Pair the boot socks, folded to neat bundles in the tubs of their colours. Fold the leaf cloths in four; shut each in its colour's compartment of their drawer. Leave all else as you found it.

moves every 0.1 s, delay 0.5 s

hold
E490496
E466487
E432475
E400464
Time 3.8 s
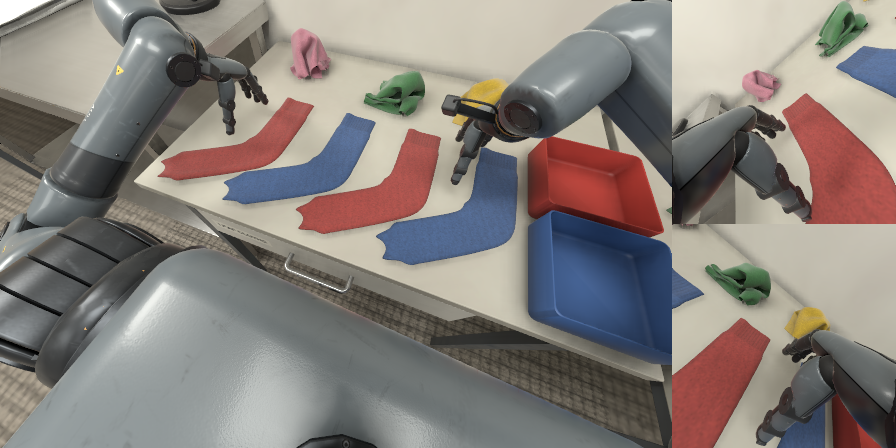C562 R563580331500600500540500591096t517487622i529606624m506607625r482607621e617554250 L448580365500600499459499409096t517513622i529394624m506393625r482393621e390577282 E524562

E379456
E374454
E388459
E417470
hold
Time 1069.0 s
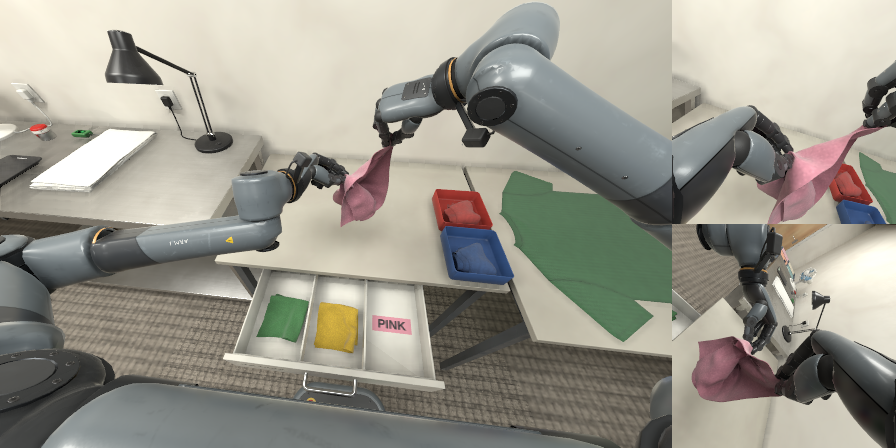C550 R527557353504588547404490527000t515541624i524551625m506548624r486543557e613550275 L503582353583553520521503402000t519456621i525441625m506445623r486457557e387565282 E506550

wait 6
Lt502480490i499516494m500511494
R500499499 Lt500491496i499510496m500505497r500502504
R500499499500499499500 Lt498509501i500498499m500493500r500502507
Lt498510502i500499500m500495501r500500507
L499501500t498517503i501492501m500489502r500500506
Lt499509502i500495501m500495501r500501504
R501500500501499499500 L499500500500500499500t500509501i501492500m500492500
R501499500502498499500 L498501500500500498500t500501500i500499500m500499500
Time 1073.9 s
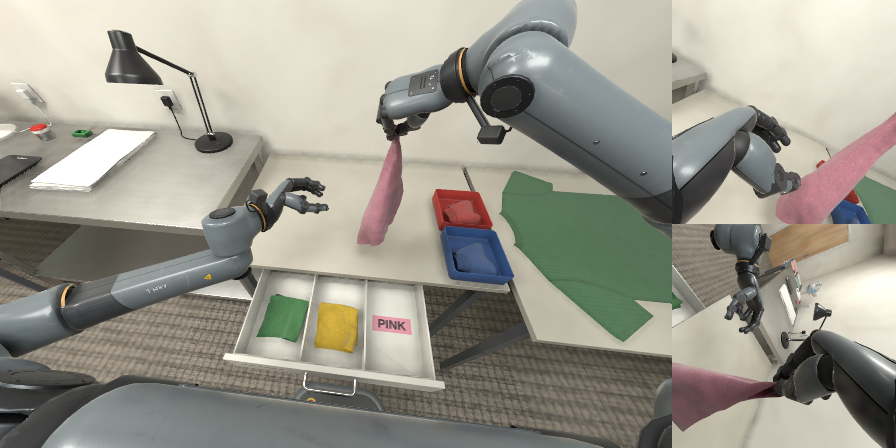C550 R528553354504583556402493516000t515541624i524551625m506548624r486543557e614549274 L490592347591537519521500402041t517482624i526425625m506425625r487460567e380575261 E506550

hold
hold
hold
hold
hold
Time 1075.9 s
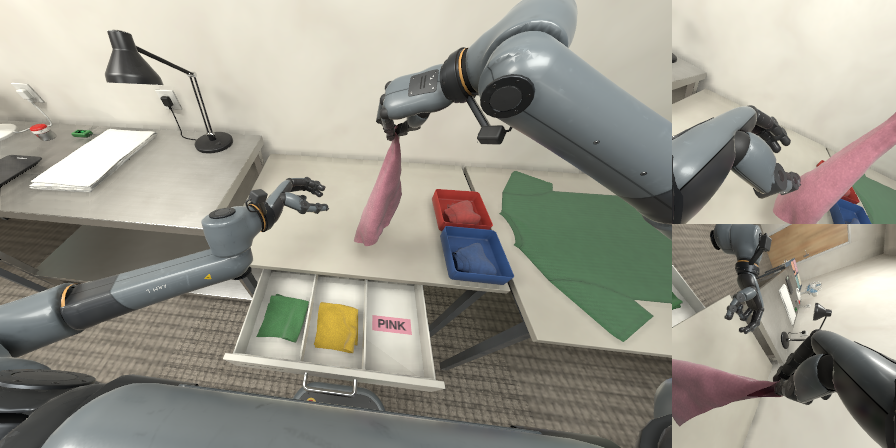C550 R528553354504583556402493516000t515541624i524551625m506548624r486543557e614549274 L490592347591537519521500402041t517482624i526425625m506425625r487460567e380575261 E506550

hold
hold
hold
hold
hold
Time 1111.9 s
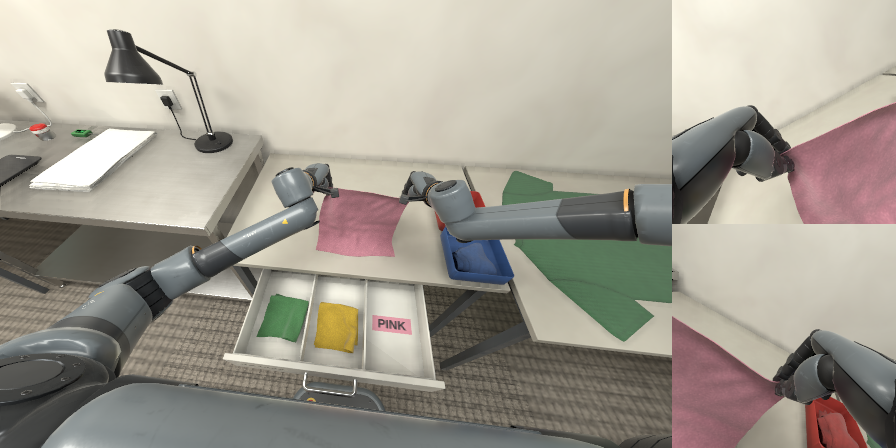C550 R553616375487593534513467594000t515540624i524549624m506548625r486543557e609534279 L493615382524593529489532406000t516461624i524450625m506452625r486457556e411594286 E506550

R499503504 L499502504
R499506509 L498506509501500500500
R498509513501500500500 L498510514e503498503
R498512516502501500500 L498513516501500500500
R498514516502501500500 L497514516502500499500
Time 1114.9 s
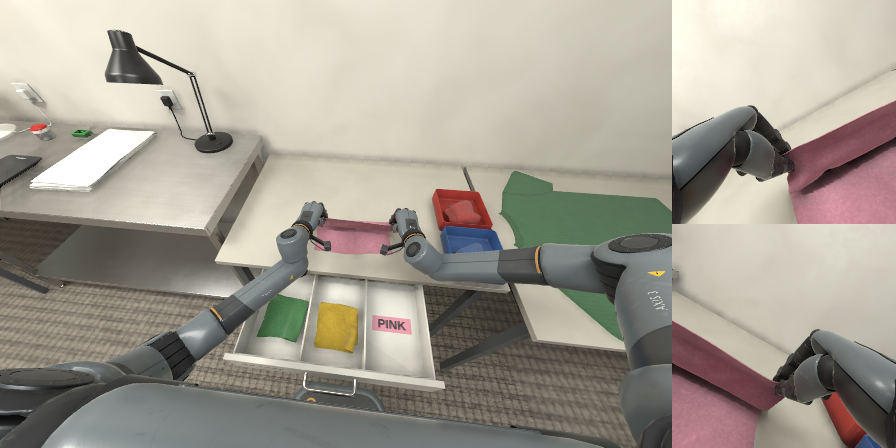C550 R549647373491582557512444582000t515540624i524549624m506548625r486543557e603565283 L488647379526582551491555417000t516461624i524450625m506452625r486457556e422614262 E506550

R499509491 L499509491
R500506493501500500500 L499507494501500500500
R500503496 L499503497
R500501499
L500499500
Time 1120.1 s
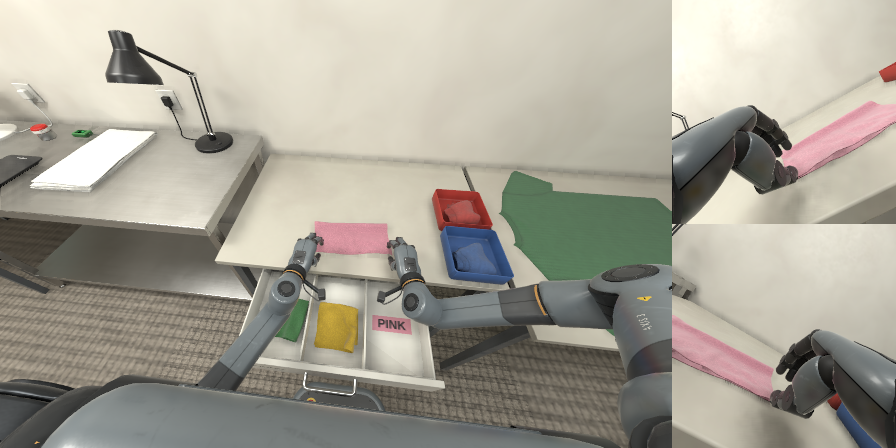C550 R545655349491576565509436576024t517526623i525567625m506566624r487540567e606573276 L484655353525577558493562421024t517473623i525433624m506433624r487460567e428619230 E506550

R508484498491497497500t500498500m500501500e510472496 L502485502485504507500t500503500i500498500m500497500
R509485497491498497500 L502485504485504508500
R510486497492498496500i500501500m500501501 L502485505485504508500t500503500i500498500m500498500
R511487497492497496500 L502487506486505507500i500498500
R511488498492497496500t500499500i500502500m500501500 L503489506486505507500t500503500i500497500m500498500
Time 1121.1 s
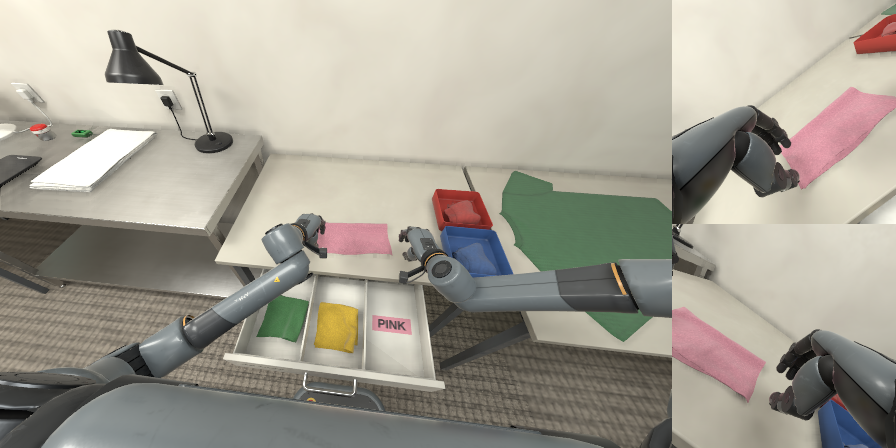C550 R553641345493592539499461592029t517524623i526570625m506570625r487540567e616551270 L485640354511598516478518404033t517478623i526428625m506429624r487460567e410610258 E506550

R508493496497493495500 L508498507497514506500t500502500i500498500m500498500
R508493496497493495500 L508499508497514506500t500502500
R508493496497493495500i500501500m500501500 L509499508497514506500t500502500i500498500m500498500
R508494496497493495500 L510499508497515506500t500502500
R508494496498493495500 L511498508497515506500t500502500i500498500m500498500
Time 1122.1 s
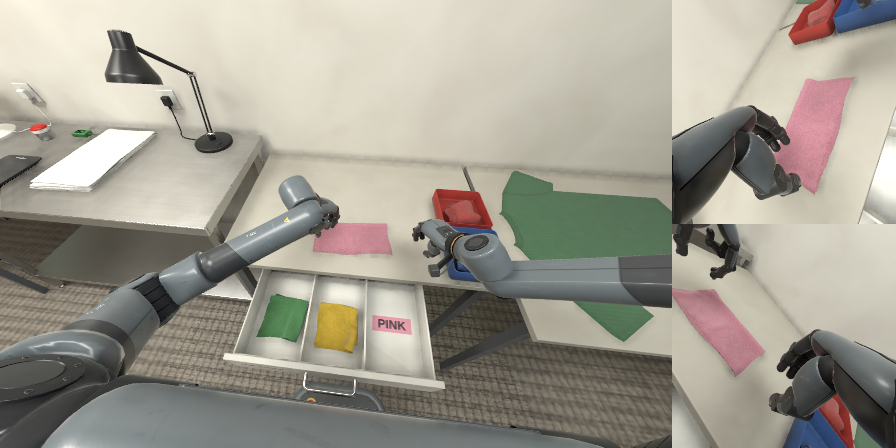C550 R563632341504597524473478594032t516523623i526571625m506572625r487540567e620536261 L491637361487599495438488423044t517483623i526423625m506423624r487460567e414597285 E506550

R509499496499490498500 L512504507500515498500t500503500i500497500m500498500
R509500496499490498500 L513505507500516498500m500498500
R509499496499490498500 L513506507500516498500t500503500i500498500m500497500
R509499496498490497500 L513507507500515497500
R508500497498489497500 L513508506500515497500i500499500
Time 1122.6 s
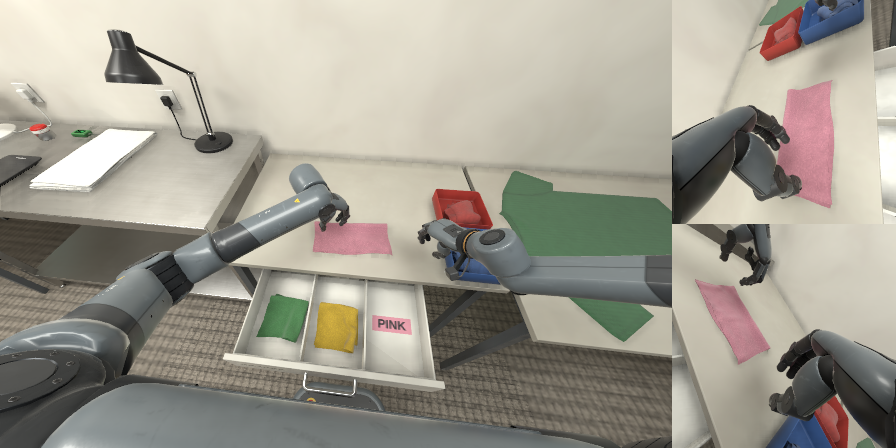C550 R568631339508597522457484589032t516523623i526571625m506572625r487540567e621532257 L497637366481598498419483443050t517486623i527420625m506420624r487460567e419592293 E506550

R507500497498488498500 L511509506499515496500i500499500
R508501497497486499500 L511510506498514495500
R509502497496485499500 L512511506498513494500
R509503497496485500500 L511513504498513494500
R507502498497487500500 L509513504498511494500
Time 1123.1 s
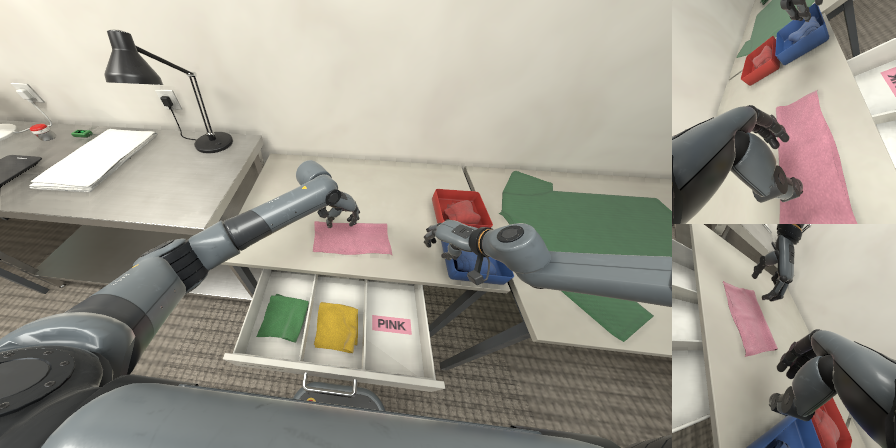C550 R572631337508597521440488579032t516523623i526571625m506572625r487540567e623532252 L504641370485599502406487469056t516490623i527417625m506417624r487460567e425589298 E506550

R505502498497489499500 L508511503498509495500
R503502499497492499500 L506508502499507497500
R503501500498495500500 L504506501499505498500
R502500500499497500500
R500500499
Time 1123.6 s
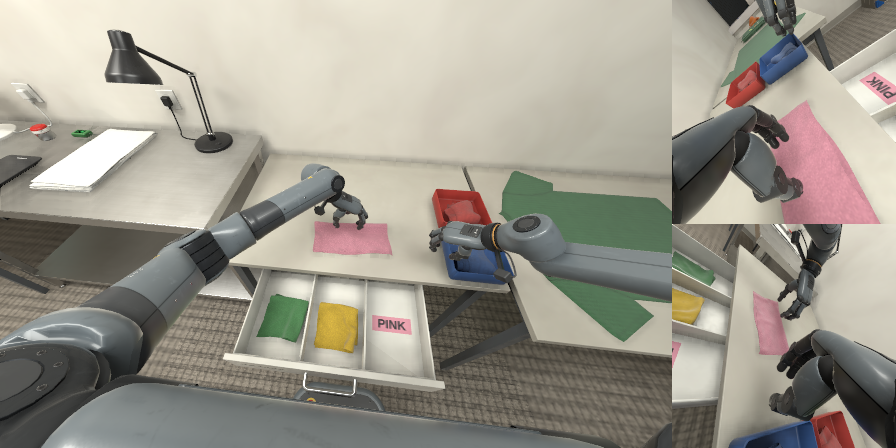C550 R577632335505598517421493561032t516523623i526572625m506572625r487540567e624536249 L511647372495600501400495495057t516490623i527417625m506416624r487460567e434587302 E506550

hold
hold
hold
hold
hold
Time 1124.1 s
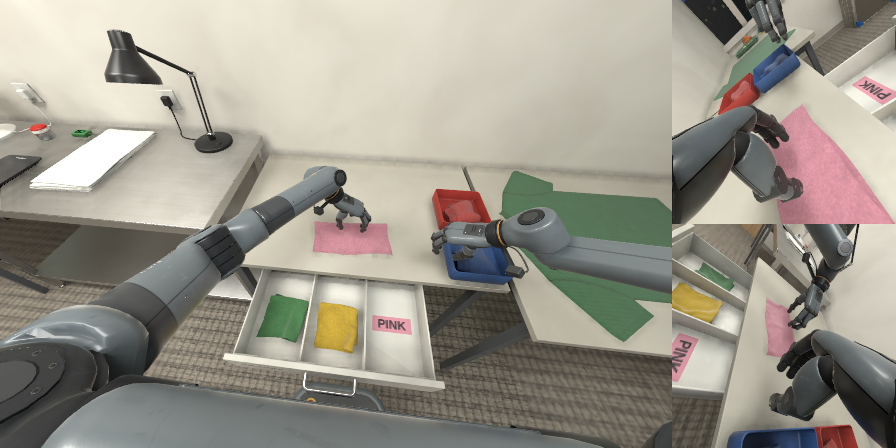C550 R578633335504599514415496552032t516523623i526572625m506572625r487540567e624537250 L513650373500600499400500504057t516490623i527417625m506416624r487460567e442586304 E506550

L500503500
L500507500
L501511500
L501513499
L501514499
L500514500
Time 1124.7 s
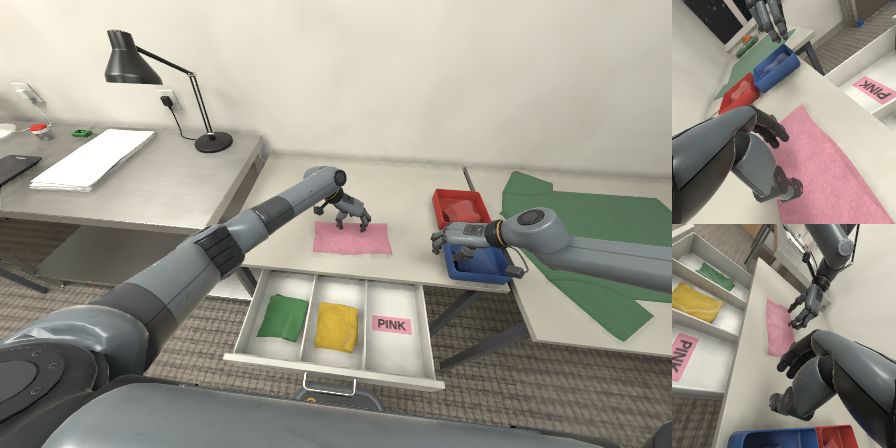C550 R578633334504599514415496552032t516523623i526572625m506572625r487540567e624537250 L513651373500600499400500504057t516490623i527417625m506416624r487460567e442586304 E506550

L500512500
L501511499501500500500
L500508500
L500506500
hold
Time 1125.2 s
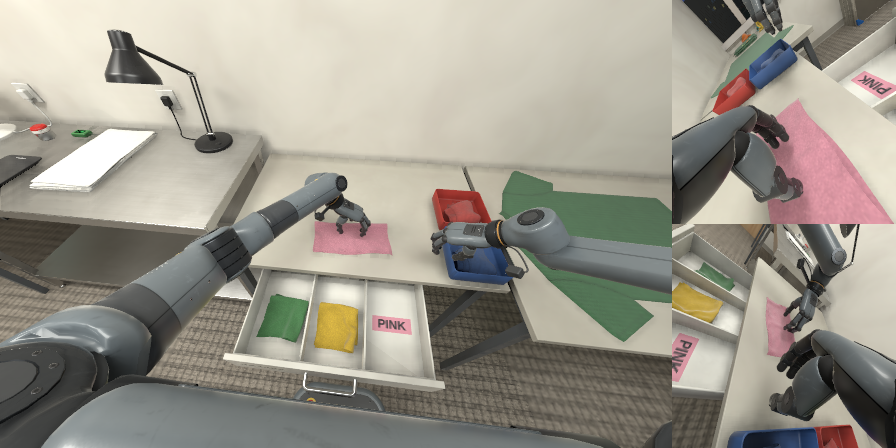C550 R578633334504599514415496552032t516523623i526572625m506572625r487540567e624537250 L514657373500600499400500504057t516490623i527417625m506416624r487460567e445587303 E506550

hold
hold
L499502500
L500506500
L500507500
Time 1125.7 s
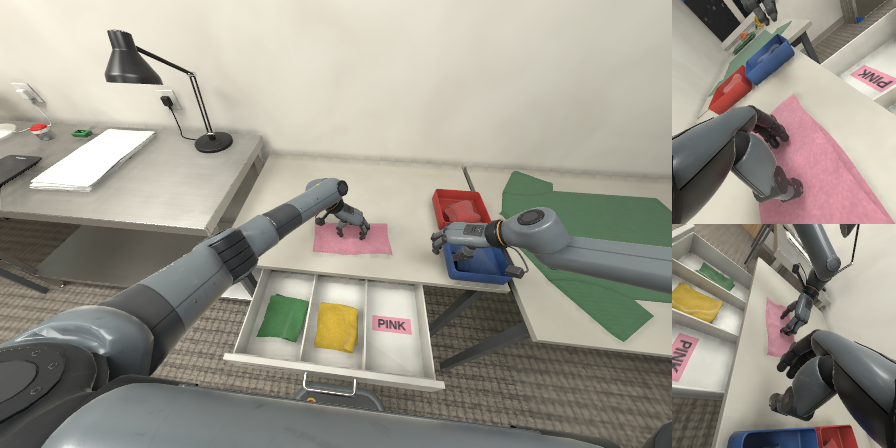C550 R578633335504599514415496552032t516523623i526572625m506572625r487540567e624537250 L514662373500600500400500504057t516490623i527417625m506416624r487460567e448587303 E506550

L500506500
L500506500
L499506500
Lm500499501
L499505500
Lt501499501
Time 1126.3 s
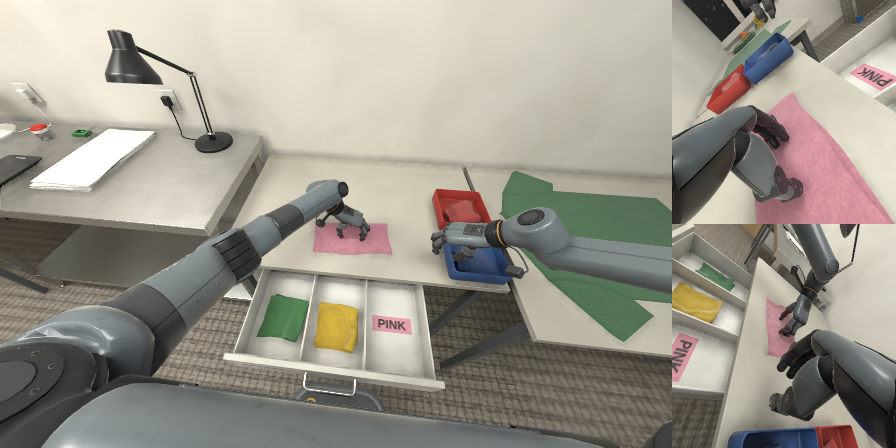C550 R578633335504599514415496552032t516523623i526572625m506572625r487540567e624537251 L514663373500600500400500504057t517490623i527417625m506417624r487460567e450587303 E506550

hold
hold
Lt500498500i500499500m500498501
hold
hold
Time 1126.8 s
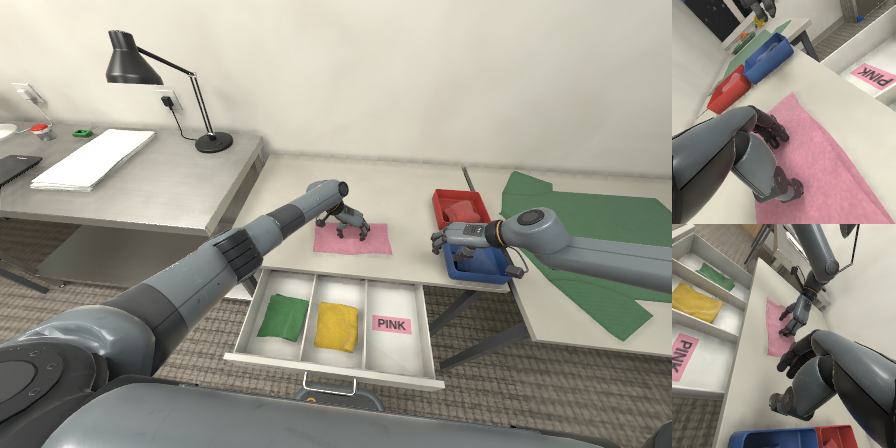C550 R578633335504599515415496552032t516523623i526572625m506572625r487540567e624537251 L514664373500600500400500504057t517491623i527417624m506417624r487460567e451587304 E506550

Lt500499500i500501500m500500501
Lt500490499i500505500m500505499r500500499
Lt501481498i499510500m500509499r500500497
Lt502477497i499512499m500511498
Lt502481497i499512499m500510498r500500497
Lt500493499m500507499r500500497
Lt499501501r500500497
Lt499504501m500502501r500500497
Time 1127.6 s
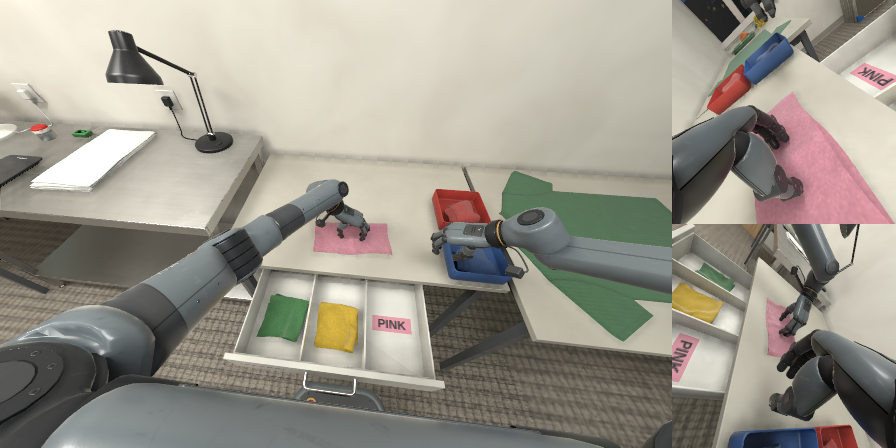C550 R578632335504599515415496552032t516523623i526572625m506572625r487540567e624537251 L514663373500600501400500504052t516487623i527419625m506419624r487460566e451587304 E506550

Lt500504501r500500497
Lt500504501m500501501r500499498
Lt500505501i500501501m500500501
Lr500499501
Lt499506502i500498501m500497501r500500503
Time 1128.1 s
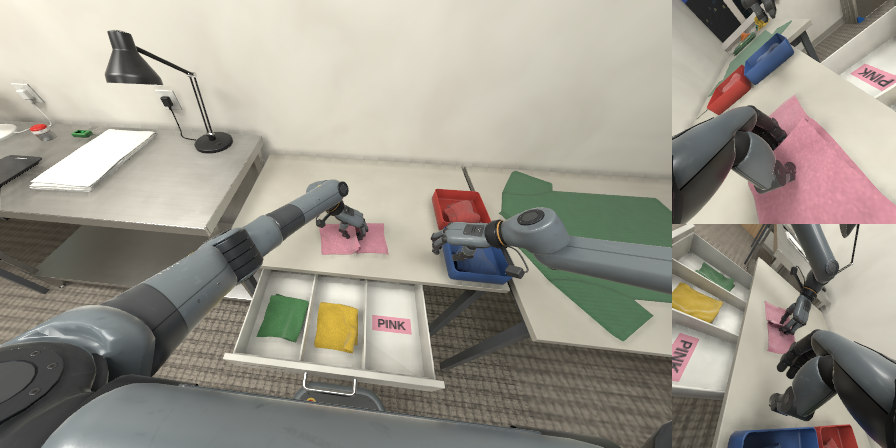C550 R578633335504599514415496552032t516523623i526572625m506572625r487540567e624537251 L514664373501600500400501504021t518468622i526431624m506432622r487460561e451587303 E506550

Lr500501505
Lt500509501i501493500m500492500r500500506
Lt500510500i501492500m500492500r500501505
L498505500t500512500i501492500m500493500
Lt500510501i501494501m500495501
Lt500508501
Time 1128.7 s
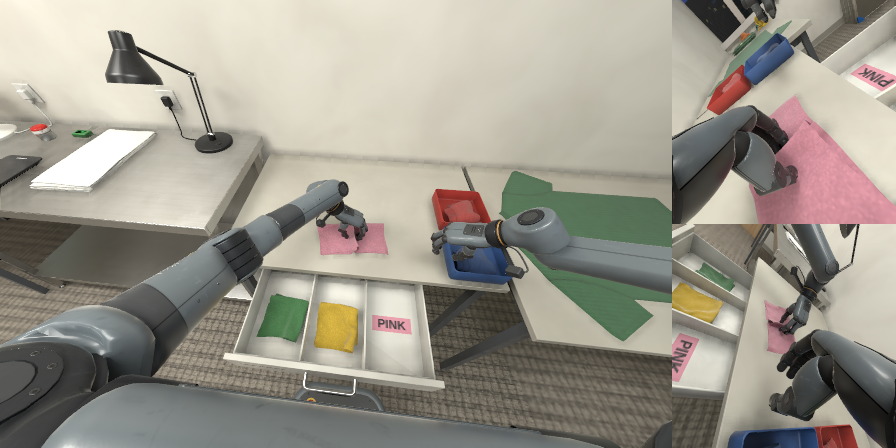C550 R578632335504599515415496552032t516523623i526572625m506572625r487540567e624537251 L514663373501600500400501504025t517473623i525431624m506432624r487459560e451587303 E506550

Lt500506501
Li500498500
Lt500503500
Lt500496500i500501500m500501500
Lt501489499i500505499m500504499r500499498
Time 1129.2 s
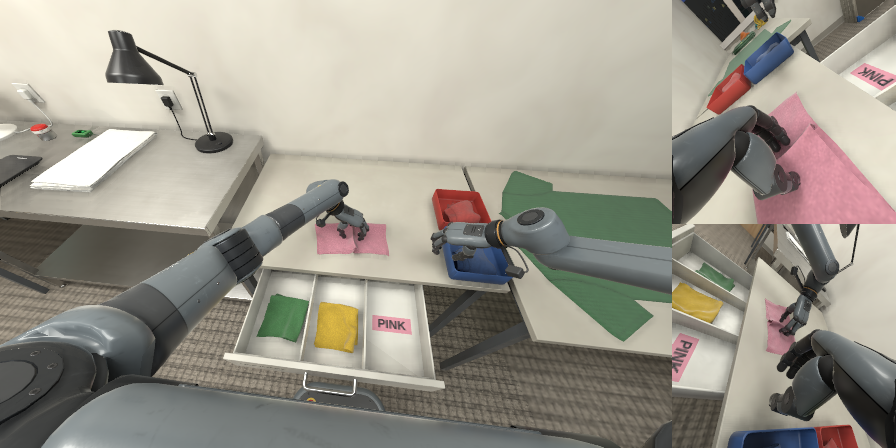C550 R578633335504599514415496552032t516523623i526572625m506572625r487540567e624537251 L514663373500600500400500504042t517482623i526424624m506423624r487460567e451587303 E506550

Lt501480497i499509499m500508498r500500497
Lt502471493i499514498m500513497r500500497
Lt503470491i499516497m500514496r500500497
Lt502482494m500511497r500500497
L498504500t500499501i500505500m500504500r500500497
L498504500t499506503i500502501m500500502r500500497
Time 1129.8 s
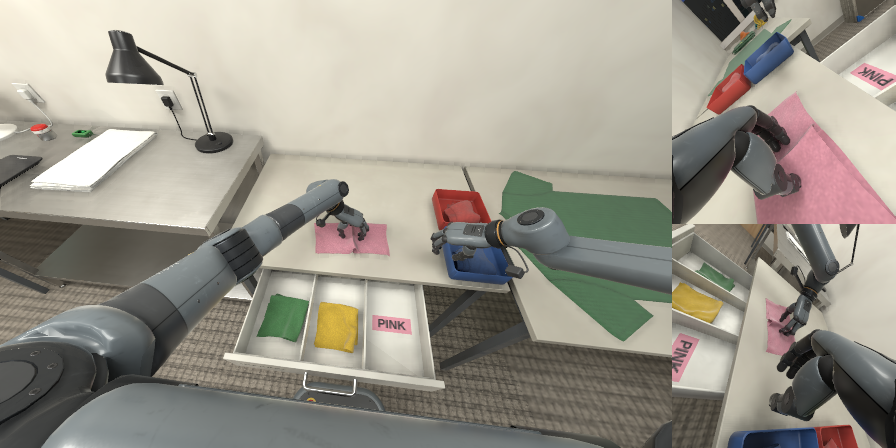C550 R578632335504599515415496552032t516523623i526572625m506572625r487540567e624537251 L514663373500600500400500504040t517481623i526425624m506425624r487460566e451587304 E506550

L498505500t499508504i500501501r500500497
Lt499507503m500500502
Lt499505502i500499501r500499498
Lt499504501m500499501r500498499
Lt499504501r500499501
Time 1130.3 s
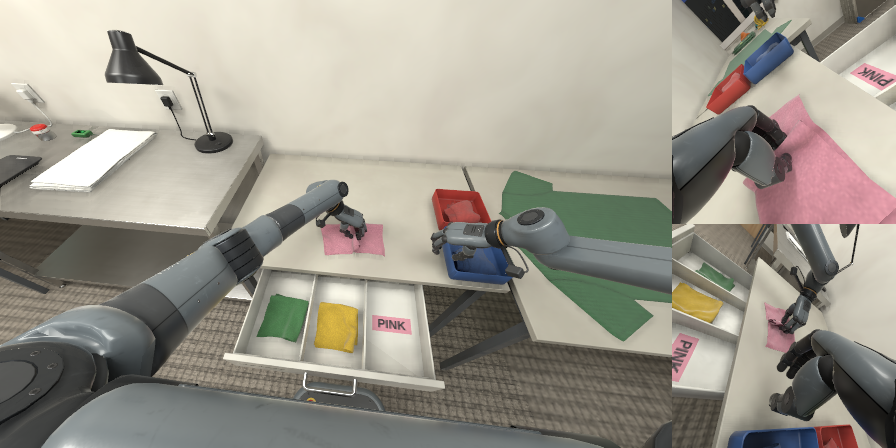C550 R578632335504599514415496552032t516523623i526572625m506572625r487540567e624537251 L514664373500600500400500504002t519456618i525438623m506438621r487460561e451587303 E506550

Lt500504501i500498501r500500503
L498506500t500504501r500501504
hold
Lt500505501i500496501m500497501r500500503
L497505500500499500500t500506501r500500504
Lt500509501i501492501m500494501r500501504
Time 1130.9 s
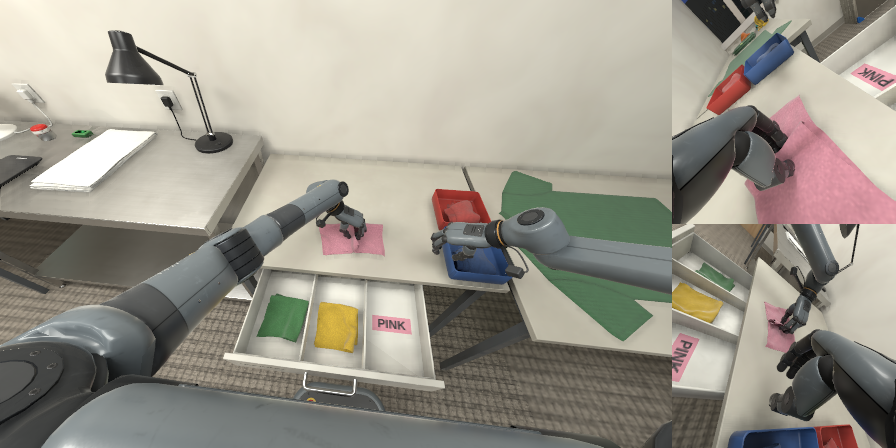C550 R578632335504599515415496552032t516523623i526572625m506572625r487540567e624537251 L514664373501600500400501504009t517464622i525439623m506438623r487458558e451587304 E506550

Lt500509501m500494501r500501503
Lt500509501i501493501m500494501
Lt500508502i501494502m500495501
Li500495502
Lt499506502i500495501m500497501
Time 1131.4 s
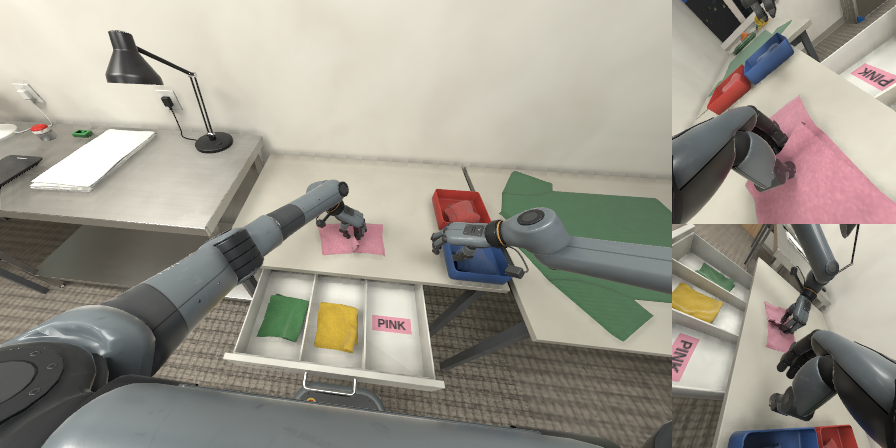C550 R578632335504599515415496552032t516523623i526572625m506572625r487540567e624537251 L514664373501600500400501503013t517467622i525439623m506437623r487459563e451587303 E506550

hold
hold
Lt500501500i500500501m500501500
Lt500497500i500502500
L498506500t501486497i499507499m500506498r500499498
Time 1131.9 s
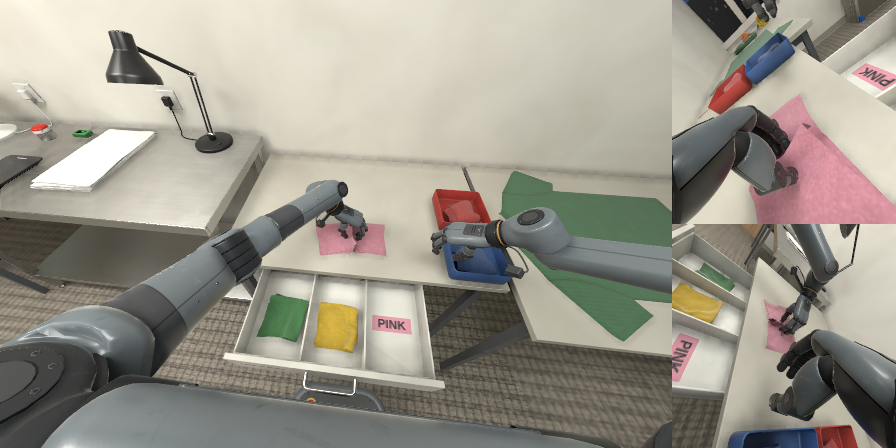C550 R578632335504599515415496552032t516523623i526572625m506572625r487540567e624537251 L514663374501600501400501503027t517475623i525432625m506430624r487460566e450587303 E506550

Lt502475492i499512496m500512496r500500497
Lt504468487i499517495m500515494r500500497
Lt503480491i499512496m500511496r500500497
L499503499500500501500t501490497i499507499m500505499r500500497
Lt501494498i500505499m500504499r500500497
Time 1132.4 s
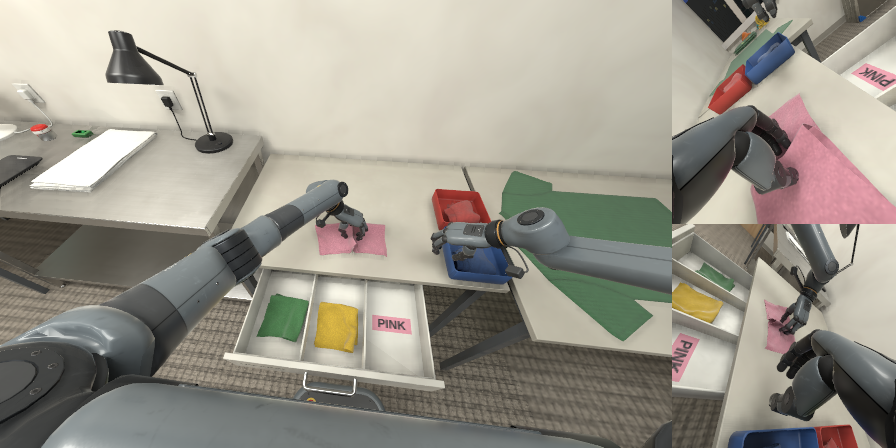C550 R578632335504599515415496552032t516523623i526572625m506572625r487540567e624537251 L514663374501600501400501503028t517474624i526430625m506430625r487460566e450587303 E506550

Lt500498500i500504500m500502500r500500497
Lt500501501i500502500m500501500
Lt500501501
L498505500t500504502i500500501m500500501r500500502
Lt499508503i500497502m500497502r500500508
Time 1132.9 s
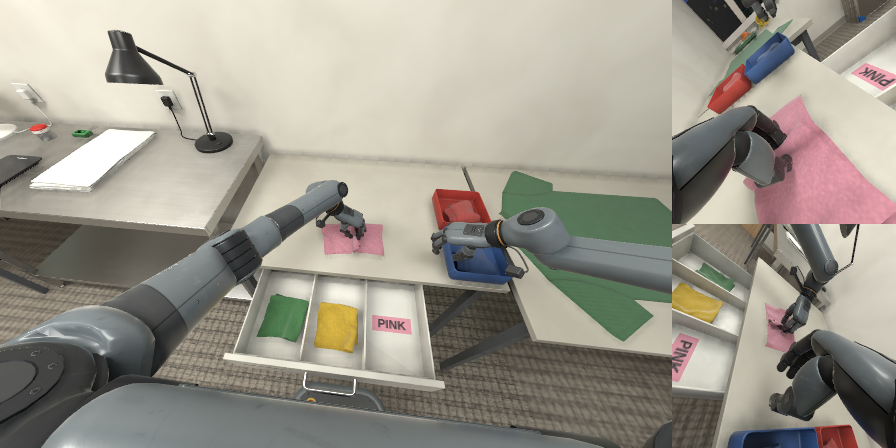C550 R578632335504599514415496552032t516523623i526572625m506572625r487540567e624537251 L514664373501600500400501503001t518457619i525439623m506439622r487460561e450587303 E506550

Lt500502501i500498501m500499501r500500507
L498506500t500494498i500501499m500503499r500499501
Lt501494498i500501499m500503499r500500497
Lt500497500m500501500r500500497
Lt500499500i500500501r500500497
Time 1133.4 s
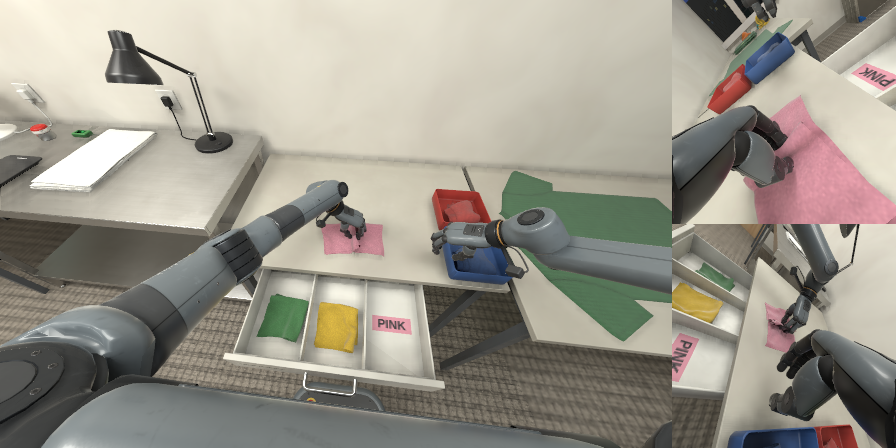C550 R578632335504599515415496552032t516523623i526572625m506572625r487540567e624537251 L514664373501600500400501503004t517460621i525440623m506440623r487460560e451587303 E506550

Lr500500497
Lt500501501i500499501
Lt500502501m500499501r500499498
Lt500499500i500500501m500501500r500499500
L497506500500500500500t501495498i500502500m500503499r500499500
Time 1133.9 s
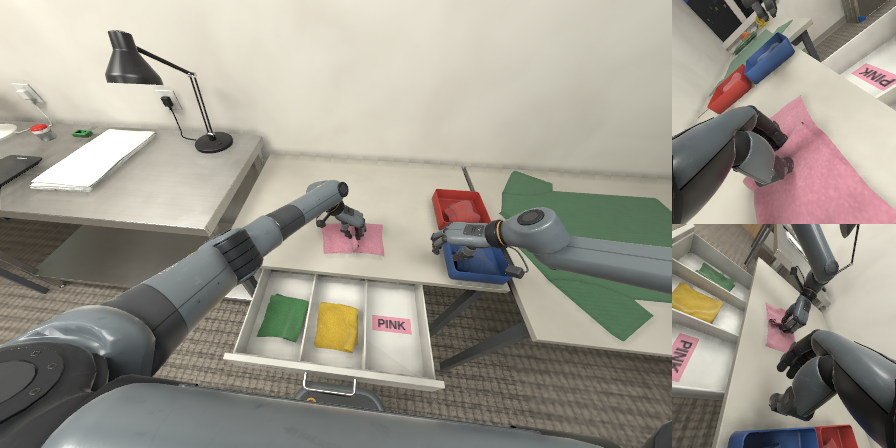C550 R578633335504599515415496552032t516523623i526572625m506572625r487540567e624537251 L514664373501600500400501503003t517460622i525440623m506440623r487460562e451587303 E506550

Lt501488496i500506499m500506498r500499499
L498505500t502481492i499509497m500509496
Lr500499498
Lt502483493
Lt502485494i499508497m500507497r500500498
Lt502486495i499507498r500500499
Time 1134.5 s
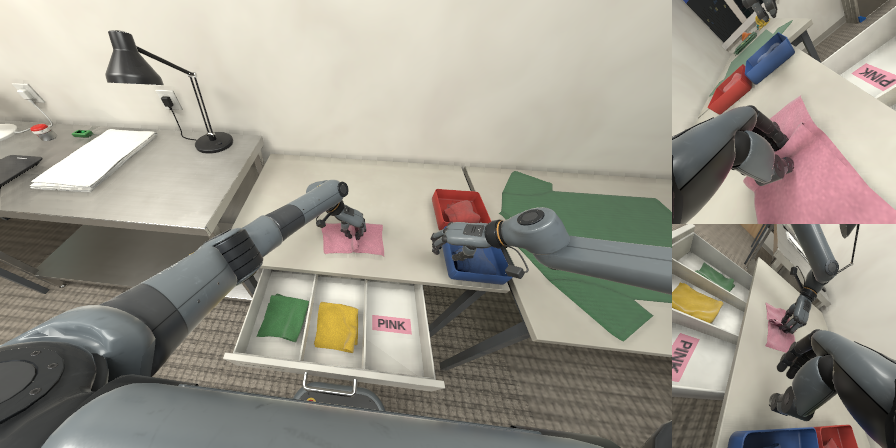C550 R578632335504599515415496552032t516523623i526572625m506572625r487540567e624537251 L514664373501600500400501503003t517460622i525441624m506441624r487459560e451587303 E506550

Lt502487495m500506498
Lt502481492i499510497m500509496
L498506500500500500500t503478490i499512496m500511495
Lt504474487i499514495m500513494
Lt504473486i499514494
Lt504472486i499515494
Lm500513493
hold
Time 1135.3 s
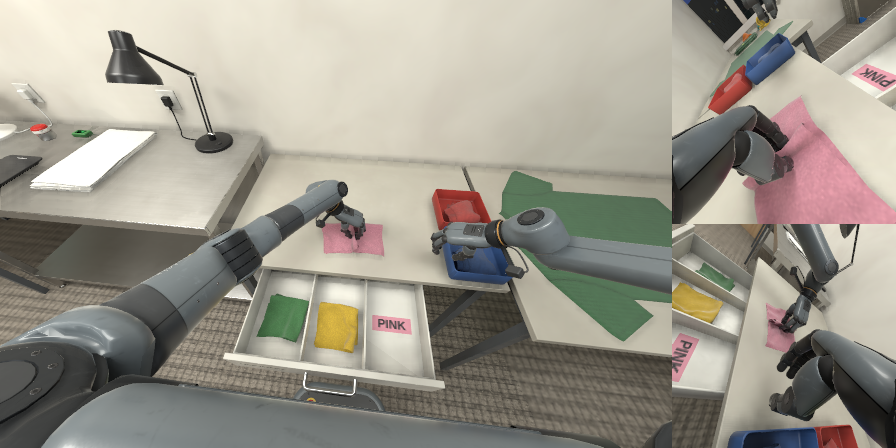C550 R578632335504599515415496552032t516523623i526572625m506572625r487540567e624537251 L514664373502600500400502503001t517459622i525441624m506442623r486457557e451587303 E506550

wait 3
L499498500
L498494500501500501500
L499487500503500501500
L499481499504500501500
L500477498504500500500
L500477498503500500500
L500478498503500500500
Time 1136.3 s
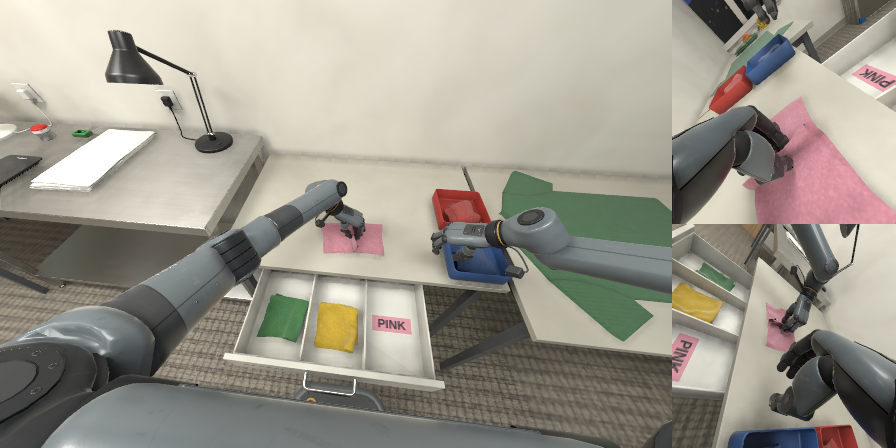C550 R578633335504599514415496552032t516523623i526572625m506572625r487540567e624537251 L514663373502600500400502503000t517458622i525441624m506443623r486457557e450587303 E506550

L500479499503500501500
L500478499504500501500
L501477499504500500500
L500478498503500500500
L501478498503500500500
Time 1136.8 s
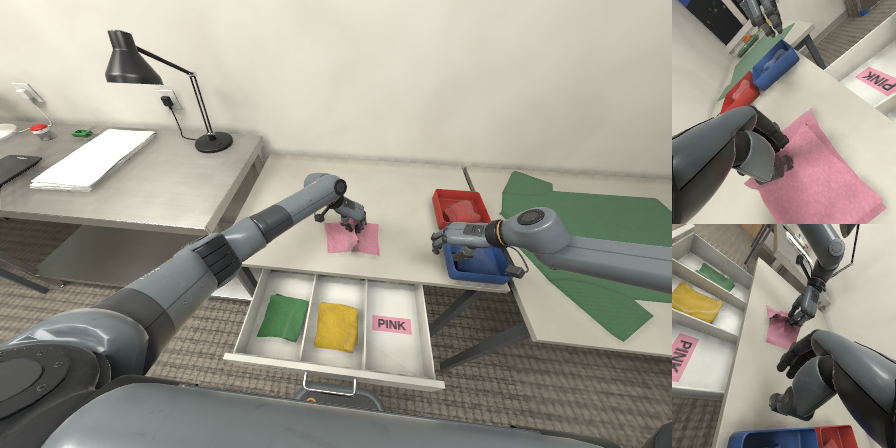C550 R578632335504599514415496552032t516523623i526572625m506572625r487540567e624537251 L514652373501600507400500503000t517458622i525441624m506443623r486457557e440589302 E506550

L501478498504500500500
L501478497503500500500
L500480497503500501500
L500483498503500501500
L500487499502500500500
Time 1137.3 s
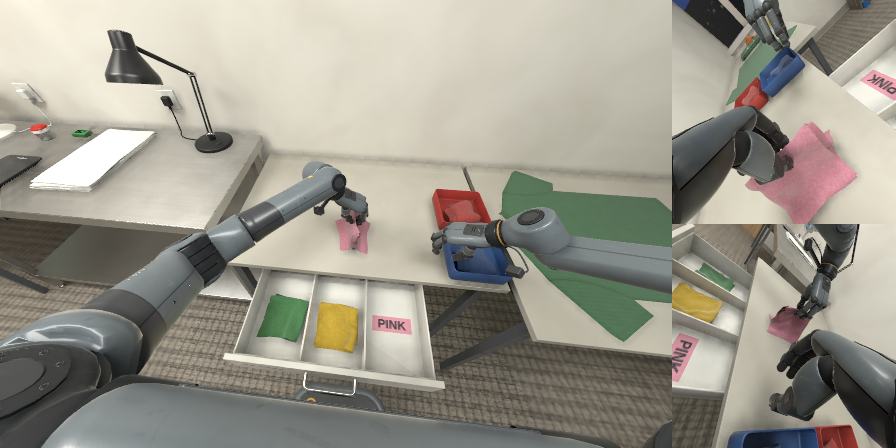C550 R578633335504599514415496552032t516523623i526572625m506572625r487540567e624537251 L514640372500599514400499503000t517458622i525441624m506443623r486457557e434588301 E506550

L500490499
hold
L500498500
hold
hold
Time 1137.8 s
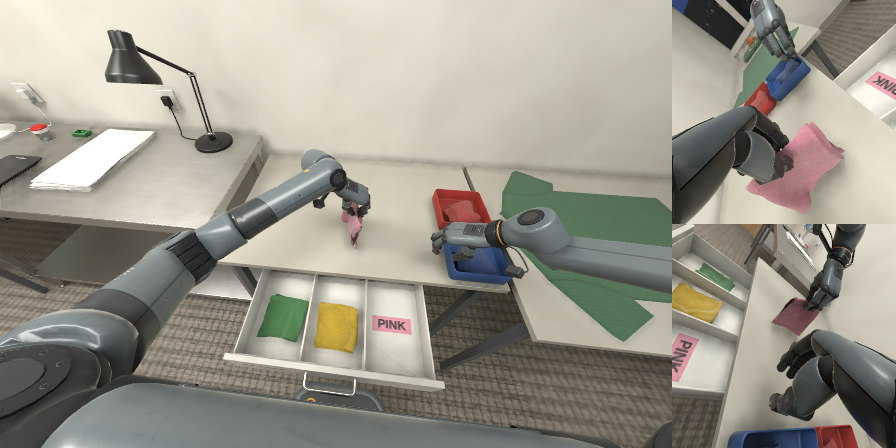C550 R578633335504599514415496552032t516523623i526572625m506572625r487540567e624537251 L514630371499598520400499503000t517458622i525441624m506443623r486457557e429587301 E506550

hold
L500500500501500500500
hold
hold
hold
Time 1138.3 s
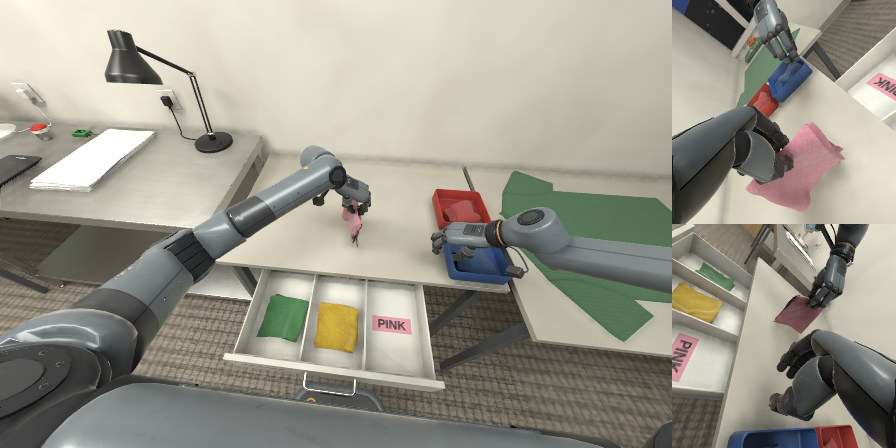C550 R578633334504599514415496552032t516523623i526572625m506572625r487540567e624537250 L514628371499598520400499503000t517458622i525441624m506443623r486457557e429586301 E506550

hold
hold
Le497495502
Le492485507
L500499500e487473512
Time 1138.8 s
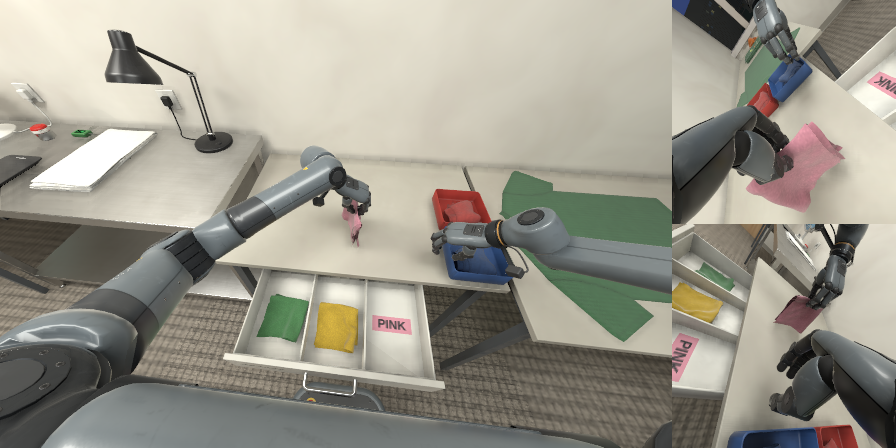C550 R578633335504599514415496552032t516523623i526572625m506572625r487540567e624537250 L514628371499598521400499503000t517458622i525441624m506443623r486457557e428587301 E506550

Le487467514
Le489465513
Le493464513
Le495464511
Le499465510
